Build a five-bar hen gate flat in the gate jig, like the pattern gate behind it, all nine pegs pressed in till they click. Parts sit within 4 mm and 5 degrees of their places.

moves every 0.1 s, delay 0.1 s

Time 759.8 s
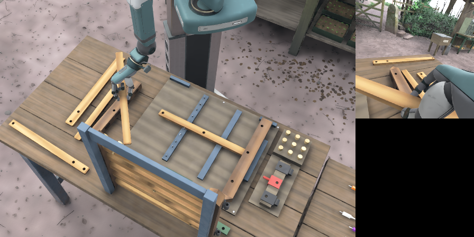C558 R445819472505590456402496482013t516527624i516566625m507545563e476687508

R554493464504479501500
R553494462505479501500
R553495462505479501500
R553496462504479501500
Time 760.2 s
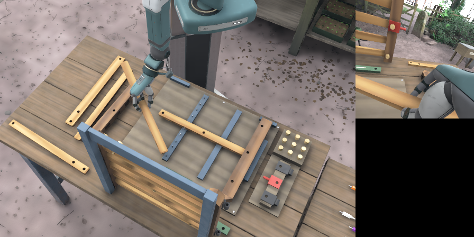C558 R465817460514592464410497457013t516527624i516566625m507545563e489682500

R554497462504479502500
R554497463504480502500
R554498464503480502500
R552498467503481502500
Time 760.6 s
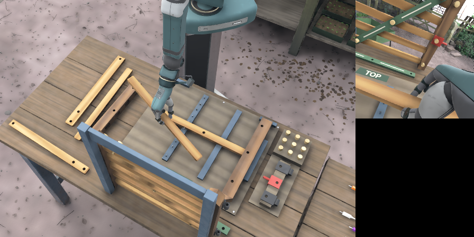C558 R489815443521595478430499429013t516527624i516566625m507545563e503680494

R543499474503485502500
R532499480502489501500
R519499489
R508499496500498500500
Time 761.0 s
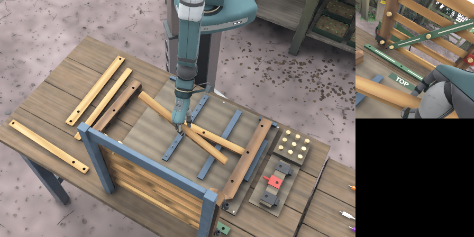C558 R505815433522597486446500416013t516527624i516566625m507545563e513680491

hold
hold
hold
R500500500
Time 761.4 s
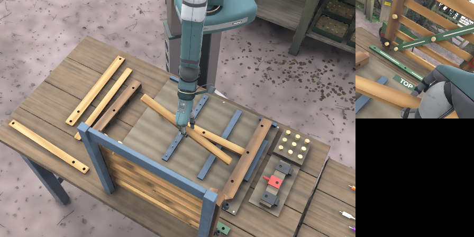C558 R509814431522597487449500414013t516528624i516566625m507545563e514680491

R501506501
R503516503500499500500
R503523504
R499525504500499501500
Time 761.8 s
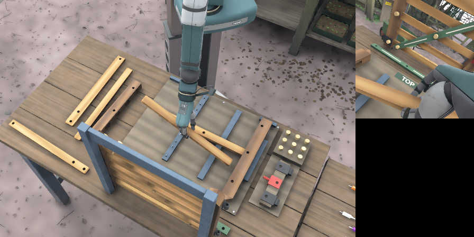C558 R509818432522597487450500414013t516528624i516566625m507545563e514683488

R496524504
R495523504501499501500
R495522503501499501500
R495523502501500501500
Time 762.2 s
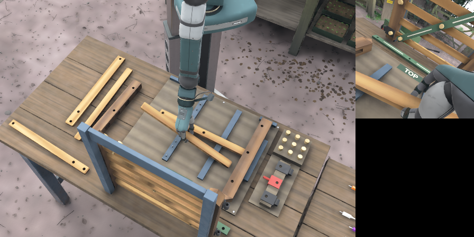C558 R508828433521597488451500413013t516527624i516566625m507545563e512691482

R495522502500500501500
R497521502
R499515500500499501500
R501507498501497502500
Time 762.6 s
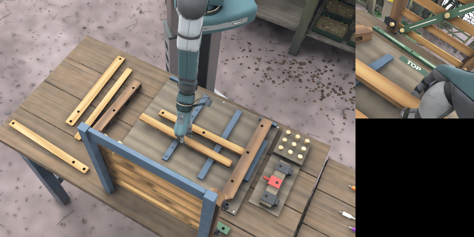C558 R507839434519597489451500413013t516528624i516566625m507545563e510700477

R504502497501496502500
R507500495
R507500495500499499500
hold
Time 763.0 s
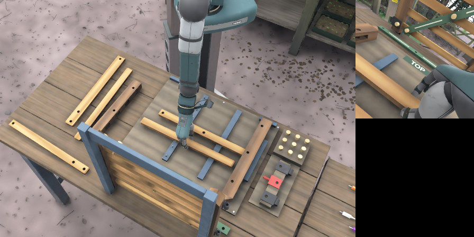C558 R509840433518598490455500411013t517527624i515566625m507545563e511702476

hold
hold
R503501498t500521493
R506501496500500499500
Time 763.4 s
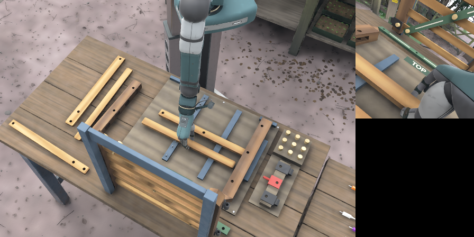C558 R510840432519598490455500411013t517527624i515566625m507545563e512702476

R509500495499500499500
R510500494499500498500
R512501493498502496500
R514501492497504495500
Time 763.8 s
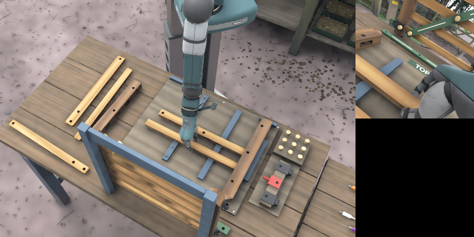C558 R513840430521597489454500411013t517527624i515566625m507545563e514702475

R513501493498503495500
R510501494499502497500
R506500497
hold
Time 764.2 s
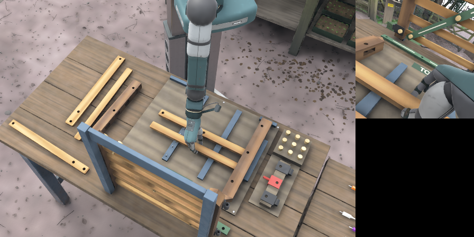C558 R518840427527595485450500413013t515527624i515566625m507545563e517704474

R502501499500500500500
hold
Rt502516496i503484496
Rt501505499i501494499
Rt500499500i500501500
Rt500497500i499503500
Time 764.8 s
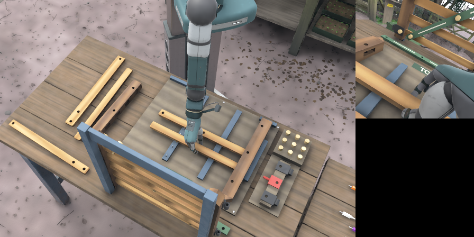C558 R518840427527595485450500413013t515527624i515567625m507545563e517704474

Rt501495500i500505500
Rt501493500i500507500m500499505
Ri500505500m500498507
Rm500499509
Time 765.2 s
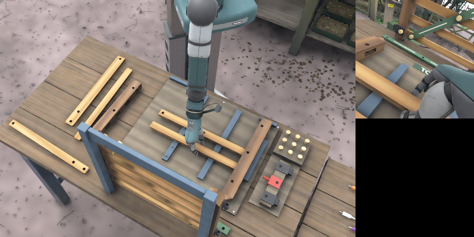C558 R519840427527595485451500413021t515522624i515572625m507544564e517704474

hold
Rm499501504
hold
Rm500500502
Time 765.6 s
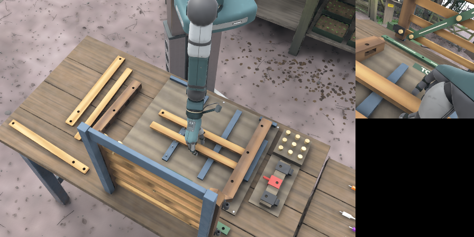C558 R519840427527595485451500413026t515518624i515575625m506543573e517704474

Rm500500501
R499498500t500495500i500505500
R495488502502498502500
R489478506505495505500
R477479513511490510500i500502500
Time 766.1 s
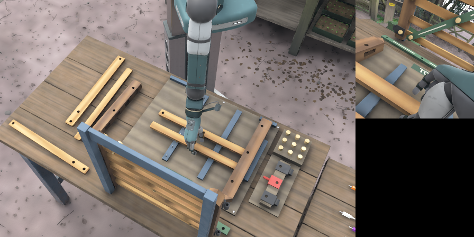C558 R518838427526596487451501413031t515515624i515578625m506543574e517702475

R465486520518484514500
R460491523521480514500
R458492526522478511500
R460493528523477509500
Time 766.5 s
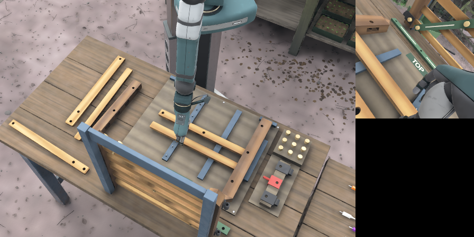C558 R502831438506598517473518405033t515514624i515580625m506544574e511691482

R461494528522476506500
R462497528521475503500
R462498528521474500500
R463499528520473496500
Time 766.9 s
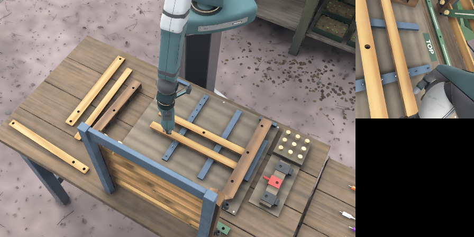C558 R487829449490590543501543410033t515514624i515580625m506544574e502689487

R464500528519473493500
R465501528517473490500
R466502527515474488500
R466503526513474485500
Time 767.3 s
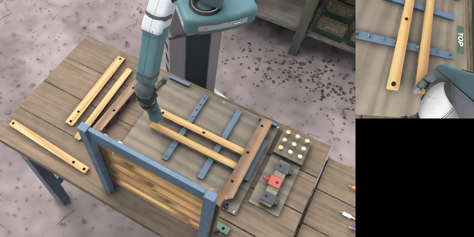C558 R469828464475576560543564437033t515514624i515580625m506544574e492694488

R467504526511474482500
R467505526509475480500
R467505525507477478500
R467505525504478476500
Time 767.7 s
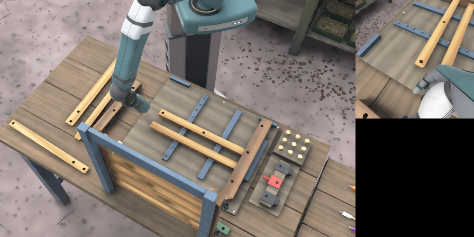C558 R454830476472574561579554470033t515514624i515580625m506544574e479704490

R468506526501480475500
R469507526498482474500
R471506525496484475500
R477505520495488479500
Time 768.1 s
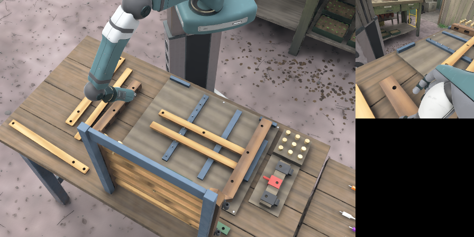C558 R439833488486583554598519496033t515514624i515580625m506544574e465718496

R484504514496492485500
R493502505498496492500
hold
hold
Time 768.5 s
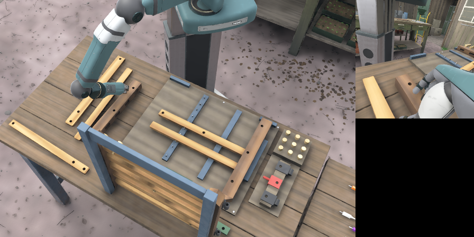C558 R434834494497587549600500505033t515514624i515580625m506544574e458728501

R501500499
hold
hold
B502500497
B508500487
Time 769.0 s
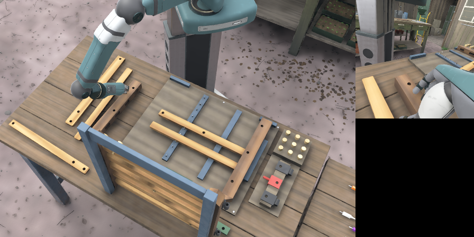C558 R434834493497587549600500505033t515514624i515580625m506544574e458728501

B516500472
R500500499 B524499458
B530498446
R500500501 B536498437
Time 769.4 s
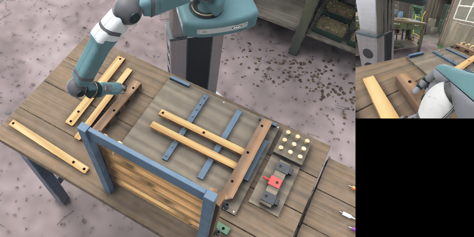C558 R431834494500587549600500500033t515514624i515580625m506544574e455728499

B540498432
B542497428
R499500500 B542497426
R499500501 B540497431
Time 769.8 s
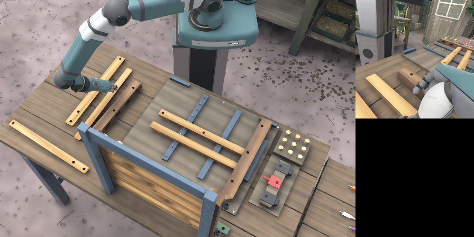C558 R421834498511587548597500477033t515514624i515580625m506544574e446728498

B537498437
B532498445
B526499455
R500500500 B519499469
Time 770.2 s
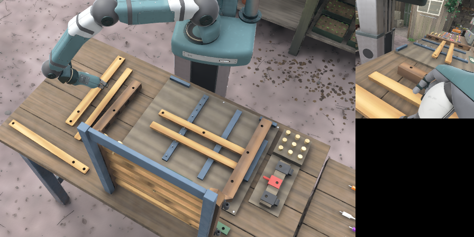C558 R412834503520587545591500459033t515514624i515580625m506544574e437728499

B510499483
hold
R501499500
hold
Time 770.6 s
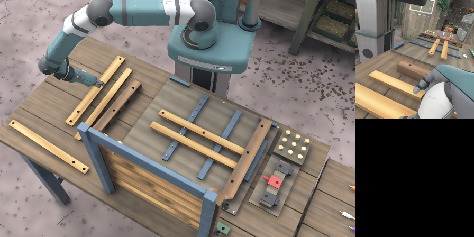C558 R409834505523587543588500453033t515514624i515580625m506544574e434728499

R500500499
hold
hold
R499509503 B500500500
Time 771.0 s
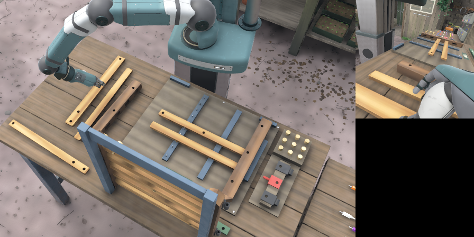C558 R409834505523587543588500453033t515514624i515580625m506544574e434728499

R497518505499501500500
R497522504
R498521502
R499517501
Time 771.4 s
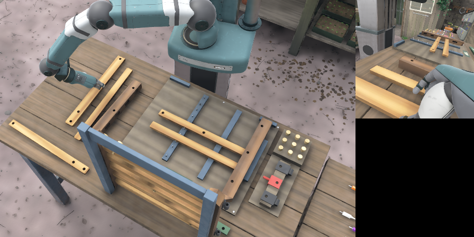C558 R409839506523587543588500453033t515514624i515580625m506544574e433734500

R500512500500500501500
R500506500
R500502500
hold
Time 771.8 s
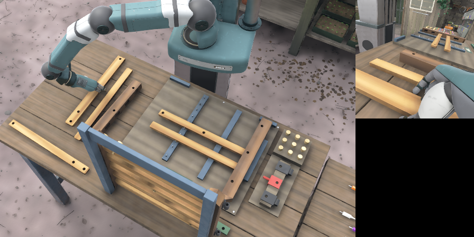C558 R408846507523588542588500453033t515514624i515580625m506544574e433740500

hold
Rt500512500i500488500
hold
Rt500512500i500488500
Rt500506499i501494499m500500499
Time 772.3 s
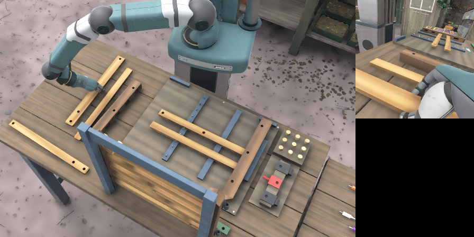C558 R408846507523588542588500453022t515521624i515573626m506543574e433740500

Rt501514497i502485496m500500497
Rt502521494i503478493
Rt501514497i502485497m500500497
Rt500508499i501493499m500500497
Rm500500497
Rm500500497
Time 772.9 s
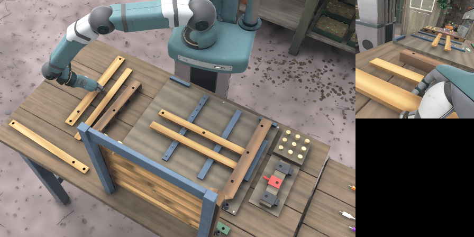C558 R408846507522588542588500453021t516522624i515572625m506544569e433740500

Ri501492498m500500497
R500494500
R500484500t500508498m500500497
R500477500
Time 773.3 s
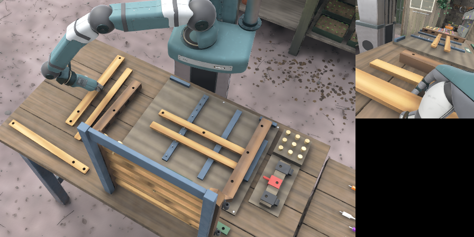C558 R408844507522588542588500453021t515522624i515572625m506544566e433739500

R500475500
R500481500t501511498i501490498m500501498
Rt501513497i501487497
R500498501t502515497i502485497
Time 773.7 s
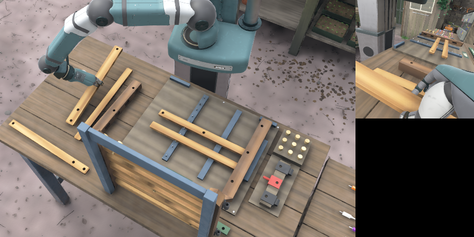C558 R408836507522588542588501453021t515522624i515572625m506544564e434730500

Rt502518496i502483496
Rt502520495i502481495
Rt502521494i502480494 B495500496
Rt503523494i503477494 B483500484
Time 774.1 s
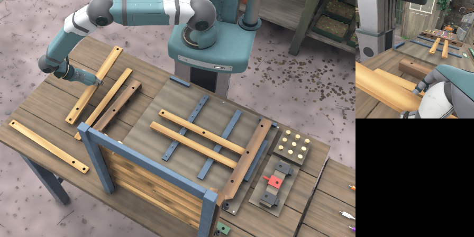C558 R408835507523588542588500453021t515522624i515571625m506545563e434730500

Rt502523494 B468501468
B459502458
B460502460
B471501472
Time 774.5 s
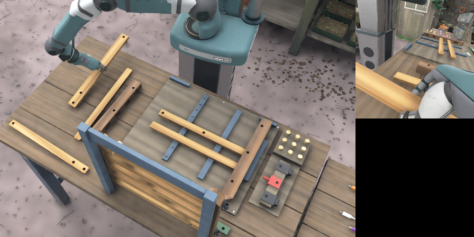C558 R411835527526588541584500446021t515522624i516571625m506545563e436730518

B488500489
R499500496
hold
hold
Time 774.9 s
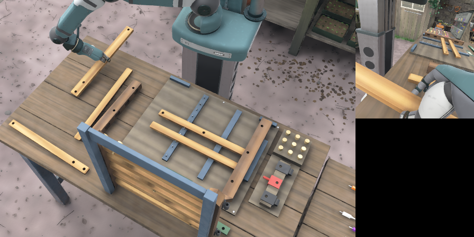C558 R414835540528588539581500442021t515522624i516571625m506545563e438730530

hold
hold
hold
hold
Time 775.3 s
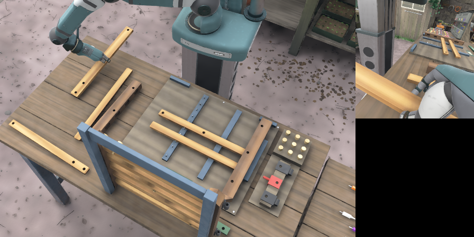C558 R414835539528588539581500442021t515522624i516571625m506545563e438730530

hold
R497495487505501502500
R493489472510502504500
R490484458514504506500t503523494
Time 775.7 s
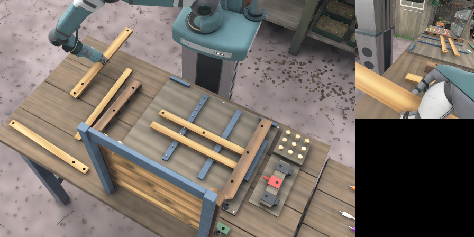C558 R413834536527586543581505441021t515522624i516571625m506545563e438729528

R488481450516505508500
R490481446515506509500
R493481444514507510500
R498482444513508511500
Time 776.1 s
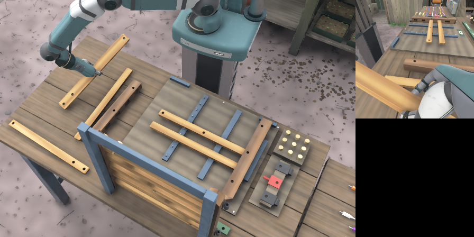C558 R408826514521577560574528439020t516522624i516571625m506545563e440723512

R501483445512508512500
R505483445510509513500
R508484445509509514500
R512485446507510515500
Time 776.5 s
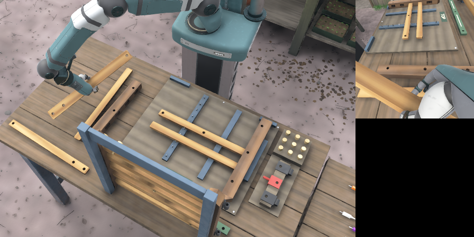C558 R409819492516569570561549437020t516522624i516571625m506545563e446717497

R516487447505510515500
R520488448503510515500
R523489450501511515500
R528491452499512515500
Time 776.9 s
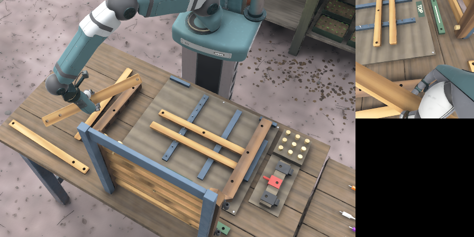C558 R415813468512566574539566435020t516523624i516571625m506545563e456708484

R532492454497512515500
R535493457495512515500
R539494460493513514500
R543496463491514513500
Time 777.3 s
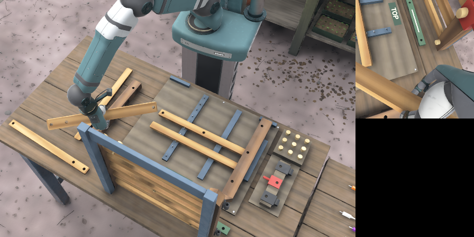C558 R431810444509572568507568427020t516523624i516571625m506545563e468697476

R546498466489513512500
R549500470486513511500
R552501473484514510500
R554502478482514507500
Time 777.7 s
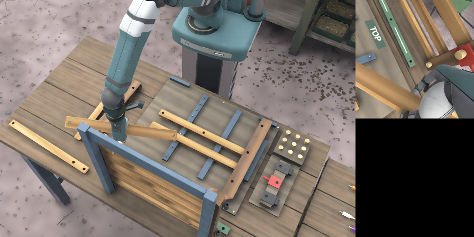C558 R452810429507585552481553417020t516523624i516571625m506545563e483685473

R556503482481513505500
R558505486479512503500
R559506490478512501500
R557507495478511498500
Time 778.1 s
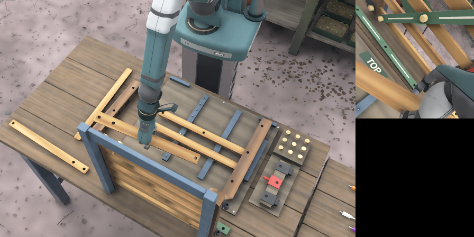C558 R476812420508597524461525411020t516523624i516571625m506545563e497677474

R553507498479509496500
R543507500483507495500
R532505500487505495500
R517503500493502497500
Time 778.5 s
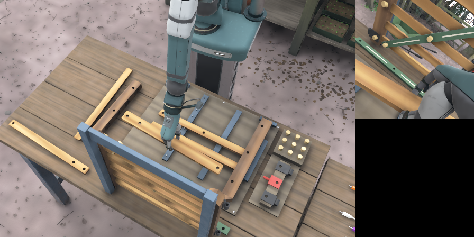C558 R494814418514599497452504413020t516523624i516571625m506545563e505677470

hold
hold
hold
R500512501
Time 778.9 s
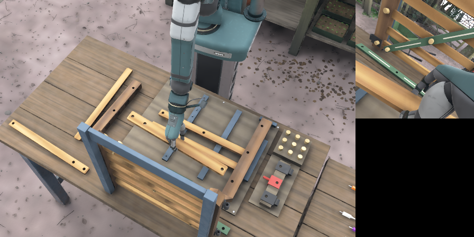C558 R499815418516598491450500413020t516523624i516571625m506545563e507678469

R498526502
R497533502501500501500
R497534502
R498531502500499501500
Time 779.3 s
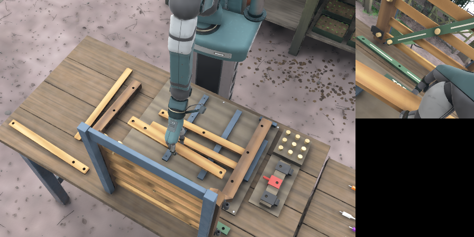C558 R498826419516598491450500413020t516523624i516571625m506545563e504686462

R498526501
R498523501
R498520501501499501500
R500512500501498501500
